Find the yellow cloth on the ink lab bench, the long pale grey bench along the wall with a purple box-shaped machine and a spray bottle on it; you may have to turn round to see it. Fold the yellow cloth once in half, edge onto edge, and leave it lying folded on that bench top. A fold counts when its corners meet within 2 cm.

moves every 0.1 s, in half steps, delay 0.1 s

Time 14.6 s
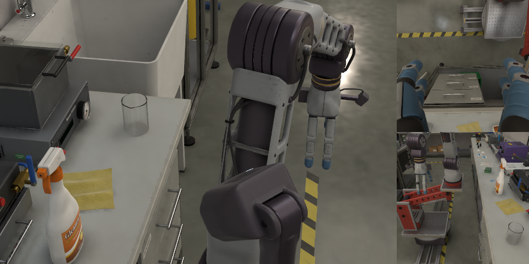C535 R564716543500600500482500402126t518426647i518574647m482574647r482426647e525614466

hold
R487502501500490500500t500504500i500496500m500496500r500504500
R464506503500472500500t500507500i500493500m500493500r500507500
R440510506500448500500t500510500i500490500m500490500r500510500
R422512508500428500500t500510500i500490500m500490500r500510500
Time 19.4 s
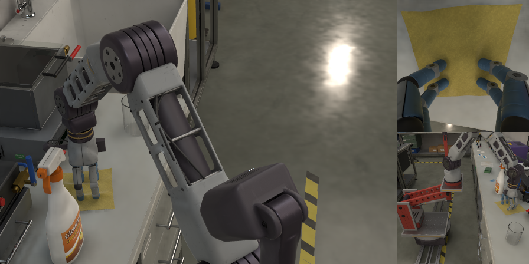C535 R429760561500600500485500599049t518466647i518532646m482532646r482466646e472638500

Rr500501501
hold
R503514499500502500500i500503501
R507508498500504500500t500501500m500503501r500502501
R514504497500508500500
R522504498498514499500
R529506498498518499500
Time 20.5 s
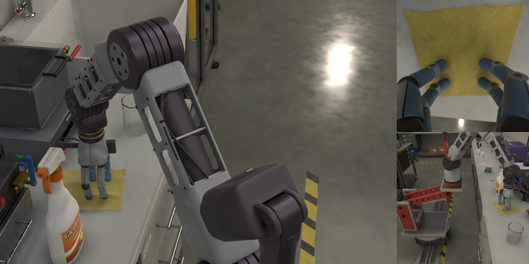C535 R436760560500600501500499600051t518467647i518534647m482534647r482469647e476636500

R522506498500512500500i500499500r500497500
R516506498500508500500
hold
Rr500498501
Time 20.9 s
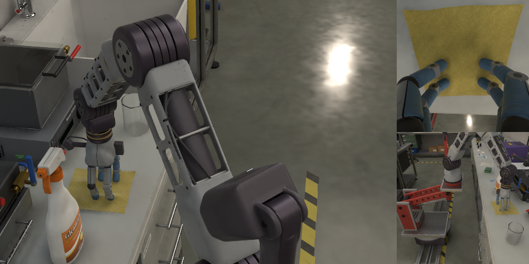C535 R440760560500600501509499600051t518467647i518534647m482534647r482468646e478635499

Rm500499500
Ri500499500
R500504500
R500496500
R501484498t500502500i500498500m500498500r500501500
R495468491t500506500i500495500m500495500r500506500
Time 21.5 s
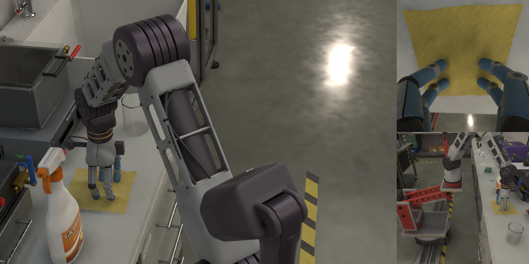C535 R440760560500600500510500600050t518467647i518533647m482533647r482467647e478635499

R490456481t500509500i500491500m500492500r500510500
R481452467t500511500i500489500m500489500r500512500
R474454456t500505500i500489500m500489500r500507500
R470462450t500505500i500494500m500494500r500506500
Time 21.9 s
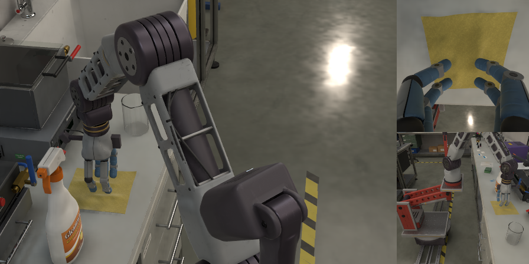C535 R438752556500600501510499600034t518476647i518526647m482526647r482475647e480631494

R470472450t500501499i500498499m500499499r500502499
R476486458t500506499i500494498m500495498r500508498
R484496470t500502500i500498500m500498500r500502500
R491500484t500501500i500497500m500497500r500503500
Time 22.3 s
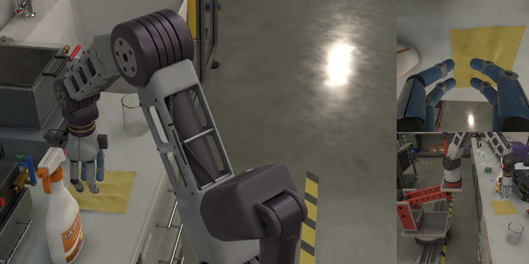C535 R433746547500600501510499600022t518480646i518519646m482520646r482481646e479627486

Rt500504499i500493498m500493498r500507498
Rt500500501i500501500m500500501r500499500
Rt500499501m500502501
Rr500496501
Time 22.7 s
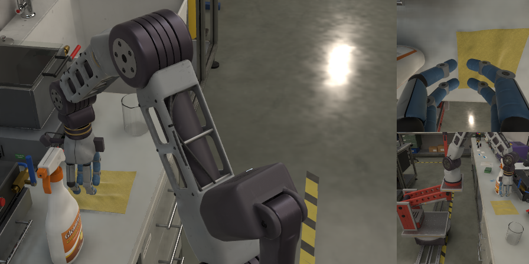C535 R432746545500600500510500600013t518484646i518514645m482514645r482486645e479626485

R504512501500502500500t500499500m500502500
R512532503500504500500
R516548504
R511552504
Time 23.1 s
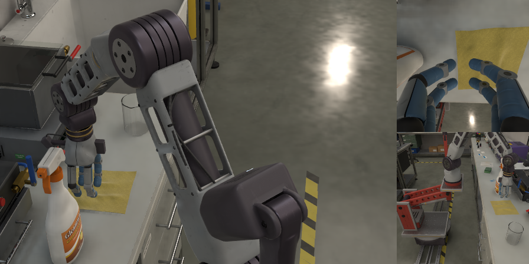C535 R432749545500600500511500599020t518482647i518518646m482518646r482482646e479627487

R505546504
R502536501
R500524500
R500516500
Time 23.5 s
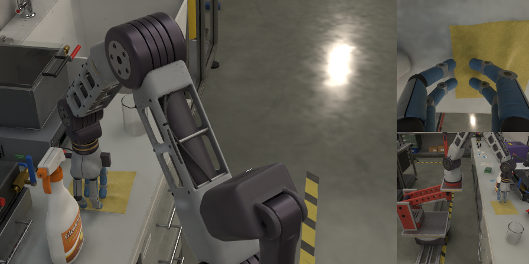C535 R434758546500600500511500599020t518482647i518518646m482518646r482482646e476630491

R500512500
R500510500
R500508500
Rr500499501
Rm500500501
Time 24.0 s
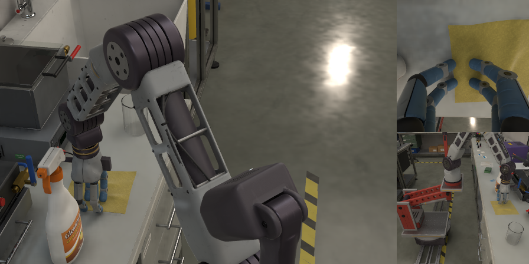C535 R434760546500600500511500599020t518482647i518518646m482518646r482483646e475631492

hold
Ri500501501
Rt500502500i500500501m500499501r500500501
Rt500501500i500499500m500499500r500501500
Rt500505498i500494498m500494498r500506498
Rt500506498i500492497m500491497r500509497
hold
Rm500496499
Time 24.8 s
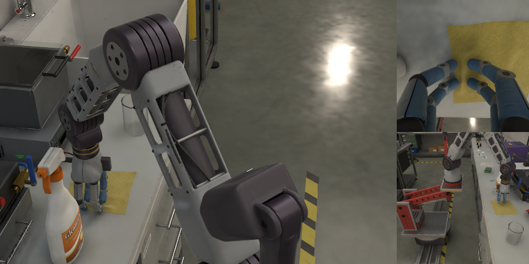C535 R434761546500600500511500599011t518486645i518513645m482513645r482487645e475631492

Rt500502500i500497500m500498500
Rt500502500m500498500r500502500
Rt500502500
Rt500502500i500498500r500502500
Rt500502500m500498500
Ri500498500r500502500
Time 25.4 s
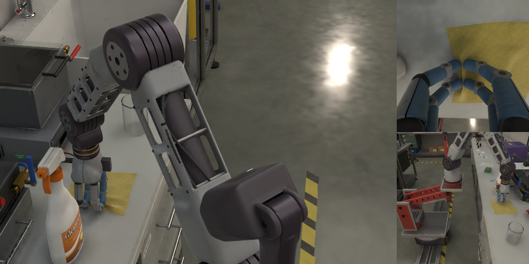C535 R434761546500600500511500599001t518490644i518508644m482508644r482492644e475631492

R500502500t500502500m500497500r500503500
R500494500i500498499m500497499
R500486500t500502500
R501478503t500502500i500497499m500496499r500504499
R502474505
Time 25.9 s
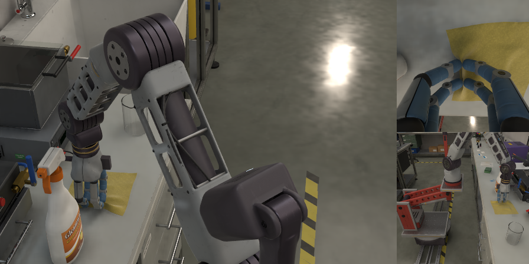C535 R434759546500600500511500599000t518492645i518508644m482508645r482492645e476631492

R502470511t500502499m500495498r500504499
R500468515t500503499i500496499r500505499
R501466520
R503470520r500505498
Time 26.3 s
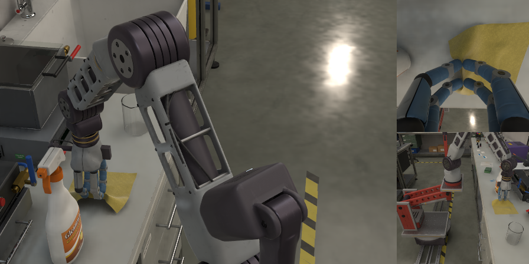C535 R434753548500600500511500599000t518492645i518508645m482508645r482492645e478629490

R502482516m500494498
Ri500495498
hold
hold
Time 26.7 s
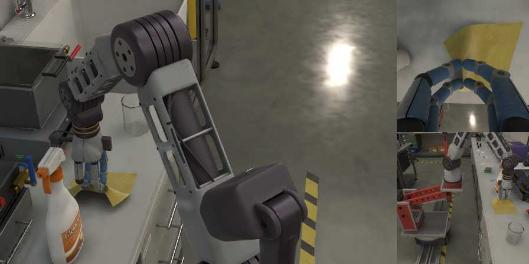C535 R435750550500600500511500599000t518492645i518507645m482508645r482492645e479629490

R500492515484500502500
R503484531469500503500
R504484545459500506500
R505488543459500506500
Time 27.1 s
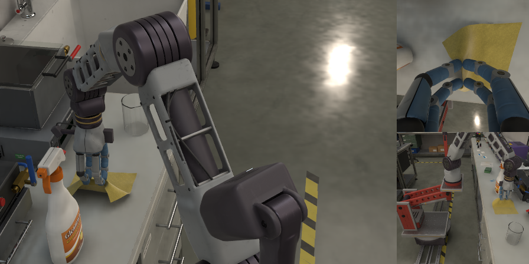C535 R435748554499599487511513598000t518492645i518507645m482508646r482492645e479631495

R506498545459500506500
R504506545460500504500
R505516543459500506500
R504520540459500506500
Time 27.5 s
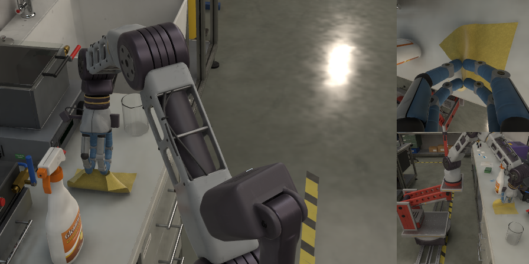C535 R436747562496591460511540591000t518492645i518507645m482508646r482492645e478644510

R504526538462500504500
R504530534464500505500
R504530529464500503500
R503530525469500503500
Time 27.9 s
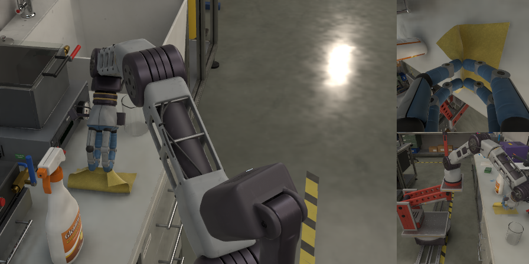C535 R437752569492578437509563577000t518492645i518507645m482508645r482492645e476663526

R500520515480500501500
hold
hold
hold
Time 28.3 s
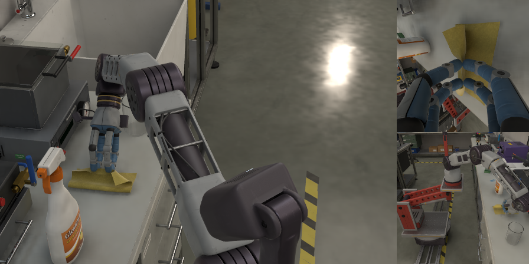C535 R437755571492570429508572569000t518492645i518507645m482508645r482492645e476677534

hold
Ri500496499m500495498
Rt500498500i500501500m500500499r500499500
Rt500492501i500508501m500507501r500492501
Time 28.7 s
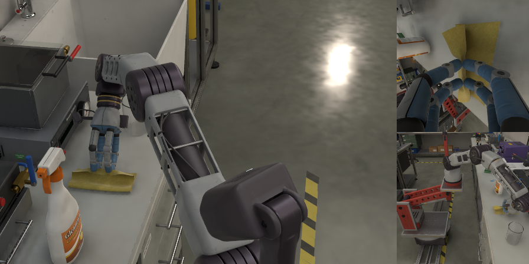C535 R437755571492570429508572569000t518492645i518507645m482508645r482492645e476677534

Rt500490501i500511501m500511501r500489501
hold
Ri500506501r500494501
Rt500498500
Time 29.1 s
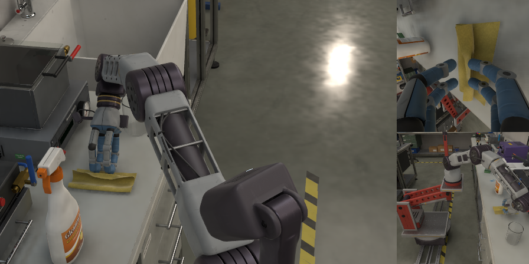C535 R437755571492570429508572569019t518482646i518517646m482518646r482482646e476677534

hold
R500500504502500501500
R502496516509500499500
R503488525518500498500t500498500i500503500m500502500r500498500
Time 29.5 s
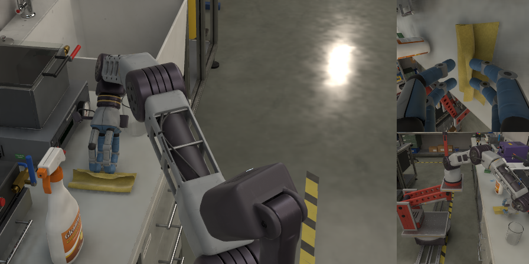C535 R437755572492570429508571570021t518481646i518518646m482519646r482481647e476677534

R503476531525500497500
R505466532531500497500t500497500i500503500m500503500r500497500
R508454533536500497500t500495500i500505500m500505500r500495500
R514438531540500496500t500498500i500503500m500503500r500497500
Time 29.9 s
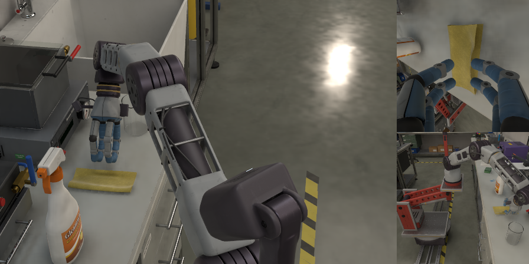C535 R438750578493582443509557582027t518478646i518521647m482521647r482479647e477671531

R520428525543500495500t500495500i500505500m500505500r500495500
R521430517536500495500t500496500i500504500m500504500r500496500
R514458508520500497500m500504500r500496500
Ri500502500
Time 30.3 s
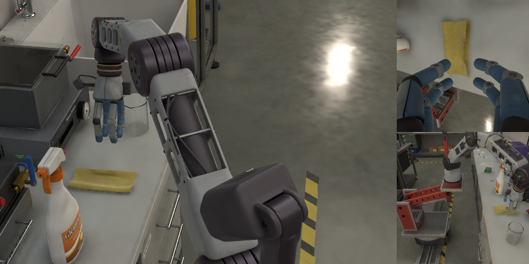C535 R442737584496594466511534593037t518473646i518526647m482526647r482474647e480654522

hold
hold
hold
hold
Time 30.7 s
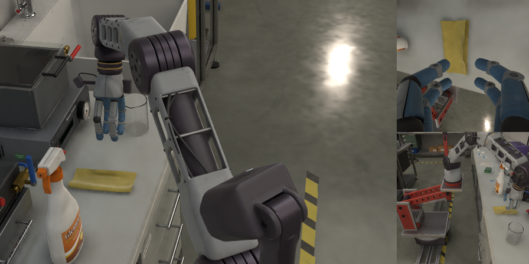C535 R442737584496594467511533594039t518472646i518528647m482528647r482472647e481652520

hold
hold
hold
hold
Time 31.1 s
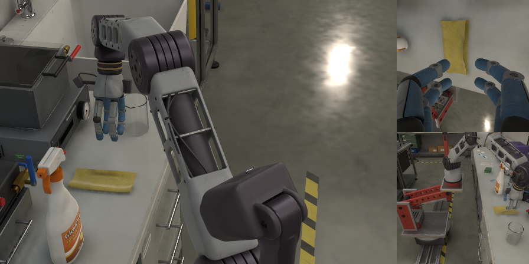C535 R442737584496594467511533594039t518472646i518528647m482528647r482472647e480652520

done
